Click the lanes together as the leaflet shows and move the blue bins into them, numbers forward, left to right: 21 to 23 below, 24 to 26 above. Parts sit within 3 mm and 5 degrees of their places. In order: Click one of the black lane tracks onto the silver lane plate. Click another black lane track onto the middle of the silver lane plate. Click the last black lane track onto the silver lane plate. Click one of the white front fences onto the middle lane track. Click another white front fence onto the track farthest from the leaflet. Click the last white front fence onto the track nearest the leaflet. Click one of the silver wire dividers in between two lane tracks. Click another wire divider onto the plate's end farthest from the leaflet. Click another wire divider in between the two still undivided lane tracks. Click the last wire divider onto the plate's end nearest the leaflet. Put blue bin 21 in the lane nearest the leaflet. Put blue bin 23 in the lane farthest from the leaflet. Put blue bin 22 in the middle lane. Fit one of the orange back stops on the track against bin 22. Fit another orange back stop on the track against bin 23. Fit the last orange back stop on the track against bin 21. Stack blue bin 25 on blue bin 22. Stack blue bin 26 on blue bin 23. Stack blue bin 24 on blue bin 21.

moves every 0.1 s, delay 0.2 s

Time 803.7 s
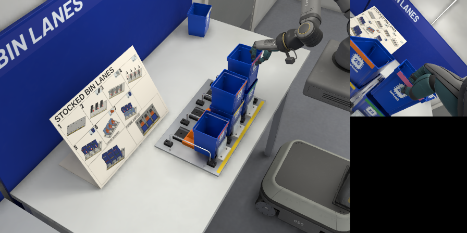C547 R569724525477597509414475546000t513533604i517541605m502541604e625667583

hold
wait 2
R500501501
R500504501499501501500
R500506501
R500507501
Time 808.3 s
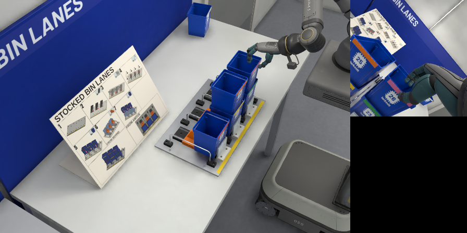C547 R569722524473595516415468543027t513520604i517559606m503559605e624665580

R472502565498493506500e542521550
R473514573499494505500e545525548
R475518577500495503500e547526542
R477519578500495502500
R478518579501496501500
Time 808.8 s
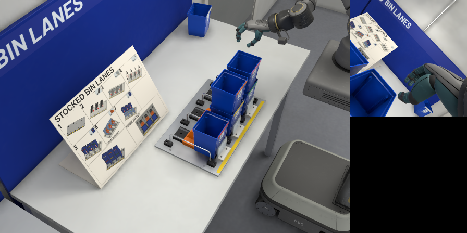C547 R560716544466593511414464537027t513520604i517559606m503559605e639669596

R478517580501496501500
R478516580502496501500
R479516580502496500500
R479516580502496500500
R480517580502497500500
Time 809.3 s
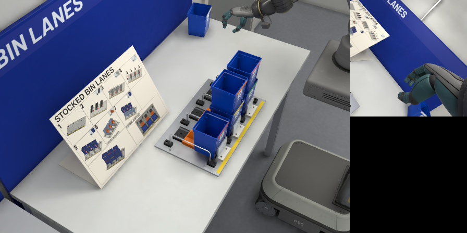C547 R551723576464593511413463531027t513520604i517559606m503559605e655678607

R480517580501497500500
R480517580501497501500
R481518580501497501500e493512503
R482519580502497501500e487512502
R484520580502498501500e482512501
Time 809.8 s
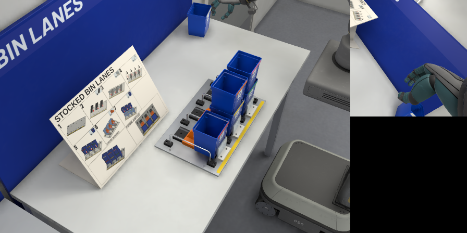C547 R543730608465593510411463526027t513520604i517559606m503559605e660683610

R486522579502499502500e480517501
R492525576501501504500e483530504
R497529571501503505500e487545506
R501532560500503506500e491549505
R504531547500503505500e494544503
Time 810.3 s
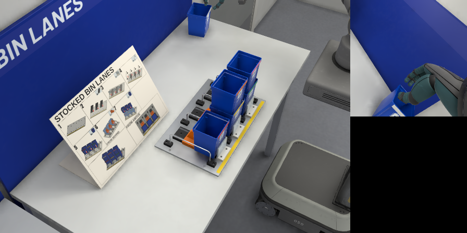C547 R538739639462592511411461524027t513520604i517559606m503559605e654689611

R503523528e497529500
R502512514e497516500
Re498505500
R500501501500501500500
hold
